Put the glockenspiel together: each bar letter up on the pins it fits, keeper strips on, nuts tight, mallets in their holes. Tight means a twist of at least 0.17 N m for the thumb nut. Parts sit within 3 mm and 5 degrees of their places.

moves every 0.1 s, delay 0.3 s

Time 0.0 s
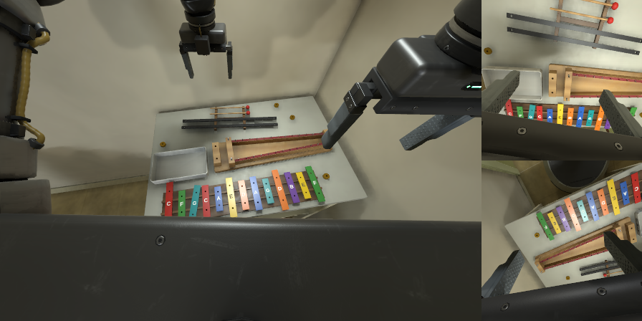C562 R547549285500600500400500502110e613478281 L476579369500600500600500498110e433506326 E501562

hold
B496500500
B485500500
B470500500
B457500500
B447500500
B441500500
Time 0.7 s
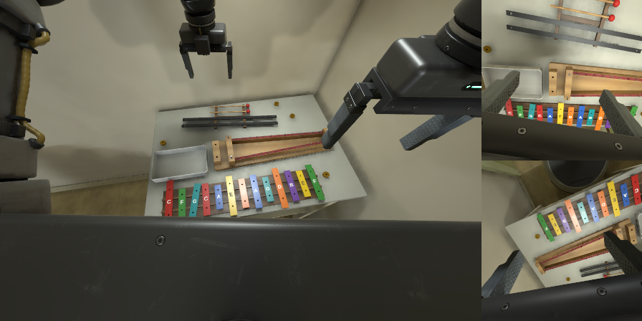C562 R547550284500600499400500502110e613478281 L476580369500600499600500498110e433505325 E501562

B440500500
B443500500
B451500500
B461500500
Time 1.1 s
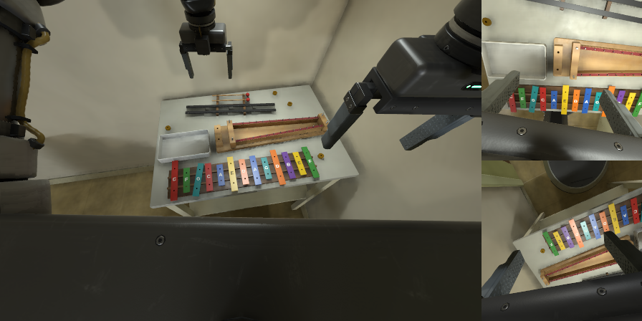C561 R547549285500600500400500502110e613478285 L476579369500600500600500498110e433506330 E501562

B475500500
B489500501
B499500507
B503500517
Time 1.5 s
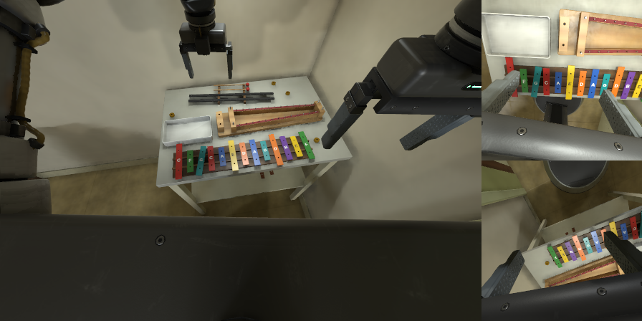C561 R547549285500600500400500502110e613478284 L476578369500600500600500498110e433506328 E501562

B504500530
L497499499 B504500541
B504500551
R498499499 B505500559
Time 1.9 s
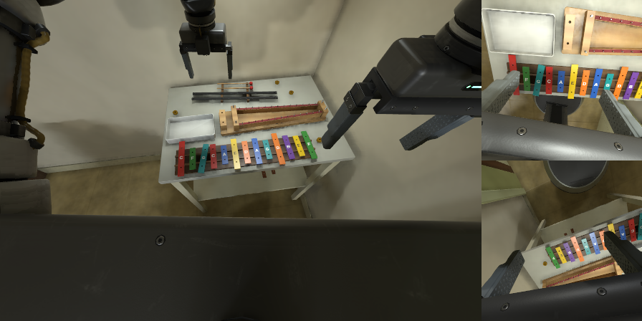C562 R547550285500600500400500502110e613478281 L476579369500600500600500498110e433506325 E501562

R499500501 L499501500 B506500566
B507500572
R499500501 B507500576
B507501579
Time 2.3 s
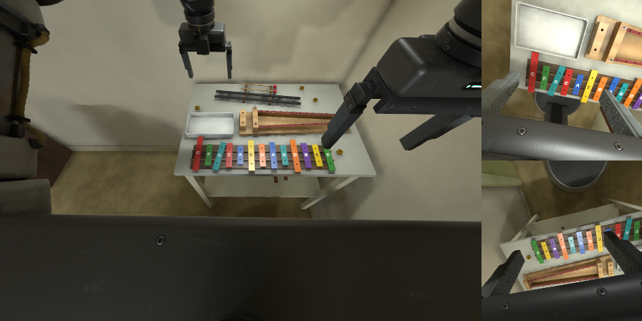C561 R547549285500600500400500502110e615478279 L476579369500600500600500498110e435506327 E501562

B507501582
B507501579
B507501576
B506501570
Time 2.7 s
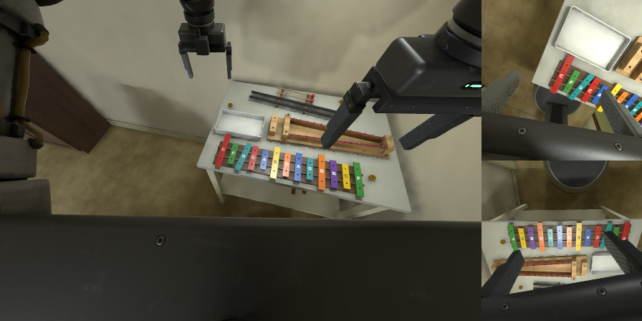C562 R546549285500600500400500502110e615478278 L475579369500600500600500498110e436506327 E501562

B506500565
B505500556
B504500547
B503500537
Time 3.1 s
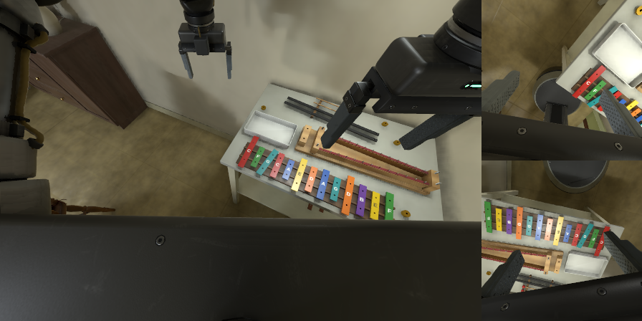C562 R546549285500600500400500502110e615478278 L475579369500600500600500498110e435506327 E501562

L502499499 B503500526
R501500499 B501500513
R502500499 L503500500
hold
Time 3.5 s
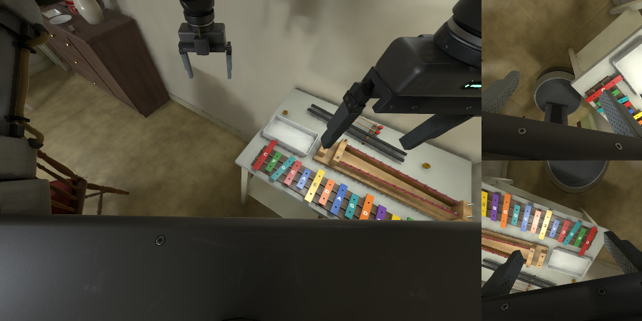C562 R546549285500600500400500502110e613478281 L476579369500600500600500498110e433506326 E501562

hold
hold
hold
hold
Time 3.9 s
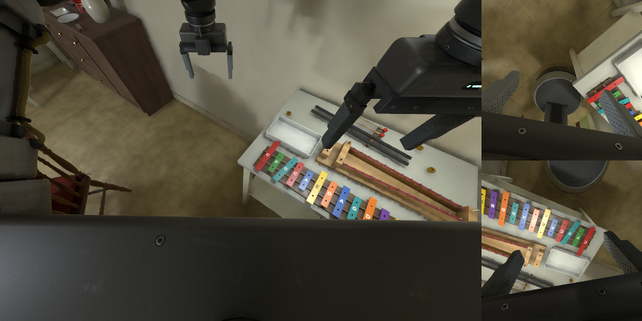C562 R547549285500600500400500502110e613478282 L476579369500600500600500498110e433506326 E501562

R500497500 L500497500
R500492499e500492500 L500492499e500492500
R500486499e500485501 L500486499e500485500
R500481500e500479501 L500480500e500480501
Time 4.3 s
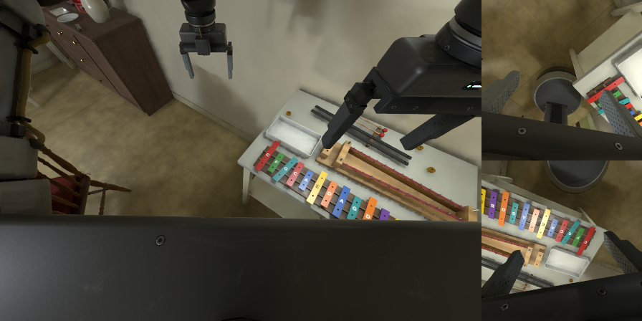C562 R547549285500600500400500502110e614478281 L476579369500600500600500498110e433506326 E501562

R500477500e500478500 L500477500e500478500
R500472500e500476497 L500472500e501475499
R500473500e500477497 L500473500e501475499
R500476499e500478499 L500476500e501477499
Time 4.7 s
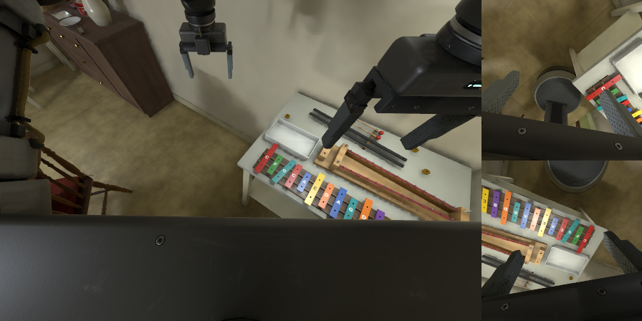C562 R547549285500600500400500502110e613479281 L476579369500600500600500498110e433507326 E501562

R500478499e500479500 L500478500e500478500
R500480500e500479501 L500480500e500479500
R500479500e500478500 L500479500e500479500
R500479500e500478500 L500479500e500479500
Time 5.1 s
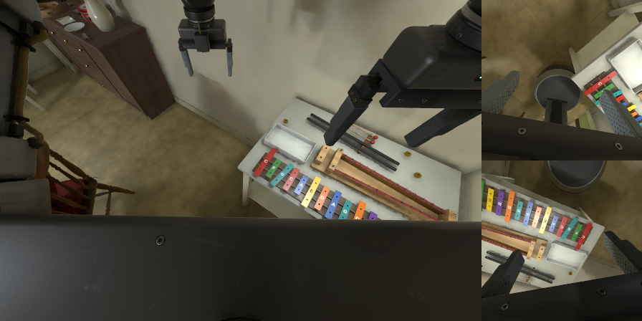C562 R547547285500600500400500502110e613479281 L476577369500600500600500498110e434506325 E501562

R500477500e500477500 L500477500e500478500
R500477500e500477500 L500477499e500478500
R500477500e500478500 L500477499e500478500
R499479500e500479501 L500480500e500479500
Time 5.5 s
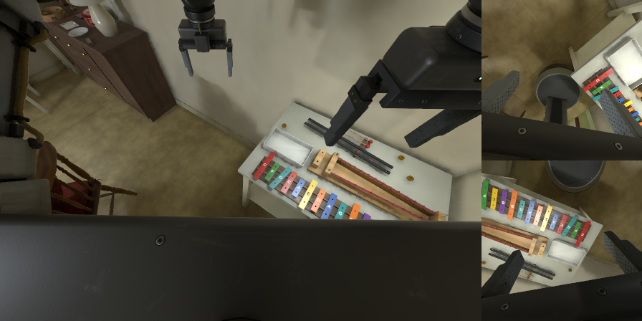C562 R547548285500600500400500502110e614479280 L476577369500600500600500498110e434506325 E501562

R499481500e500479501 L500481500e500480500
R500479500e500479500 L500479500e500479500
R500479499e500479500 L500478500e500479500
R500478499e500479500 L500478500e500478500
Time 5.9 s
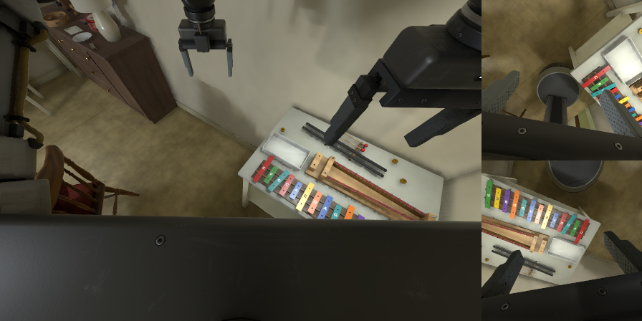C562 R547547285500600500400500502110e613479281 L476577369500600500600500498110e434506325 E501562

R500479499e500478500 L500479500e500478500
R500480500e500479501 L500480500e499479501
R500484500e500480503 L500484500e498481502
R500489500e500485503 L499489500e498487502
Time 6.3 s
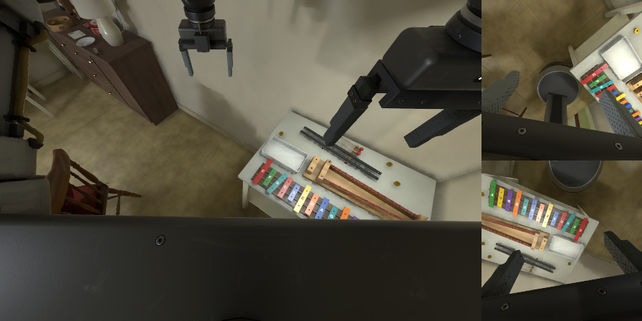C562 R547547285500600500400500502110e613479281 L476577369500600500600500498110e434506325 E501562

R500495500 L499495500e499494501
hold
hold
R500499500 E494499
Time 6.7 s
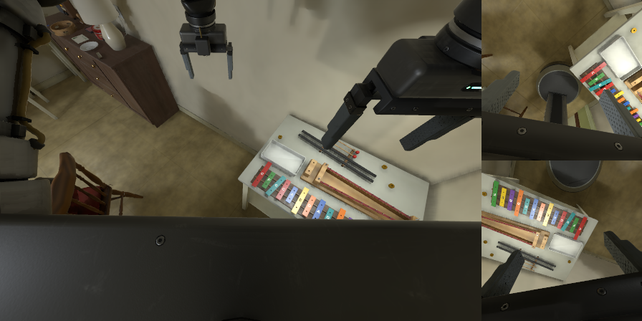C562 R547550285500600500400500502110e613479282 L476579369500600500600500498110e433506326 E501562

E473498
E440495
E406492
E381490
E370489
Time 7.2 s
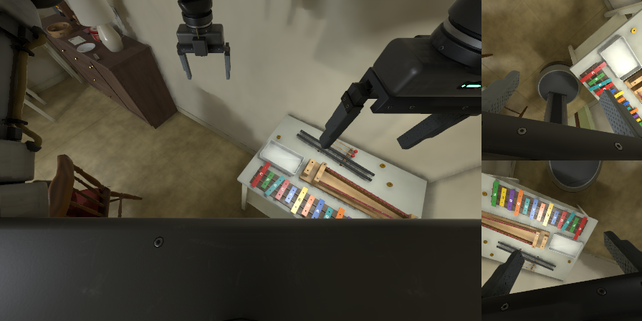C561 R545550286500600500400500499110e612478285 L472579368500600500600500501110e430506324 E499561

E375489
E394491
E427494
hold
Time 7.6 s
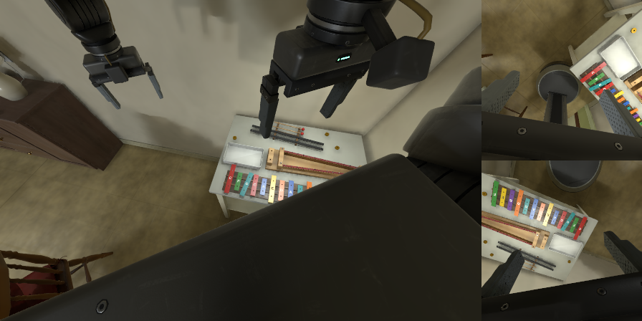C559 R518550300500600500410500456110e579479328 L417580343500600500590500544110e398506285 E474559

hold
hold
hold
hold
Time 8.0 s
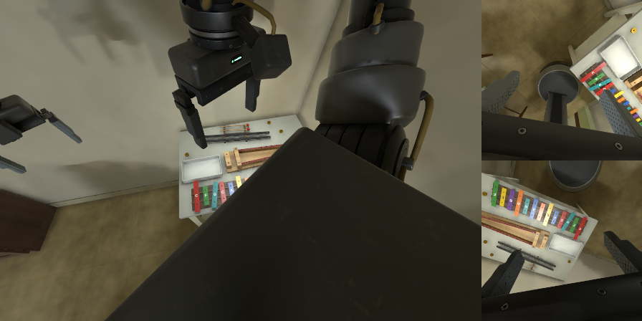C557 R493551302500600500432500426110e539479350 L382580305500600500567500574110e386507244 E452557

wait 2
R498500501500501500500
R496500503500503500500
R492502507500506500500
R488503511500509500497 L500500500
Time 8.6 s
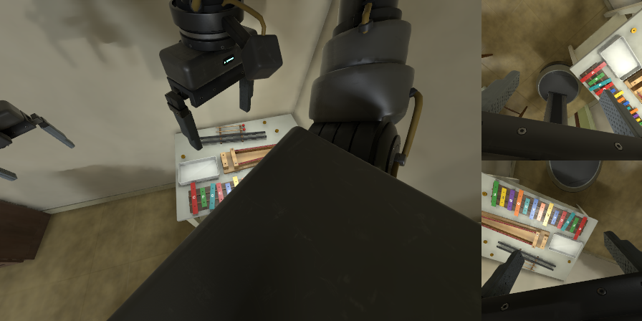C557 R491551302500600500434500425110e537479351 L381580303500600500566500575110e386507242 E451557

R483503515500512500507
R479503518500514500505e492500499
R477504520501517500500e493497496
R477505521501519500505e495494494
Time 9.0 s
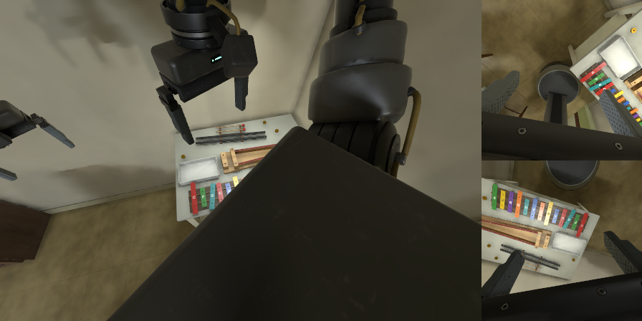C557 R487552305500600499427500432110e535480351 L381580303500600500566500575110e386507242 E451557

R476505523501520501500e494495494
R476505524501519501500e494494493
R477506524501519501500e490497496
R477507522500519500495e487502500
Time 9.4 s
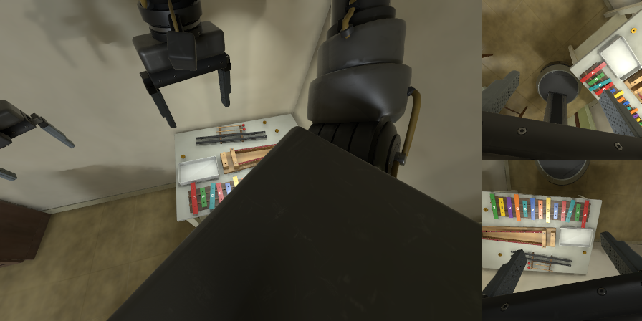C557 R478553314501600499412500452102e531480351 L381580303500600500566500575110e386507242 E451557

R479511518500520500500e484506503
R480514516501520501500e485505502
R483516513501520501500e485505503
R484518510501519500495e484508504
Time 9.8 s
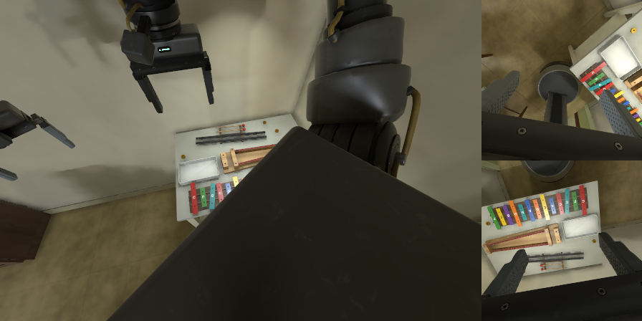C557 R469556323501600499403500477097e527479349 L381580303500600500566500575110e386507242 E451557

R487520507500519500500e484511506
R488522506500519501497
R488522505500519501500
R488523505500519500497
